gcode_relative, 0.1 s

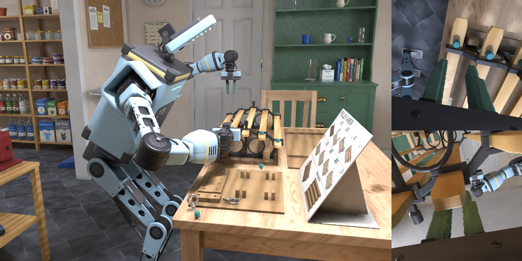R 417 -48 905, 1 100 0, -100 1 0, 15. L 351 555 986, 0 0 -100, 100 -1 0, 26. Base. Camera 595 -1508 1250, -21 95 -23, 98 21 -2

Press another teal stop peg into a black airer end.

T1 G91 G1 X-0.3 Y0.4 Z-0.7 A0.0 B0.0 C0.0 S0.3
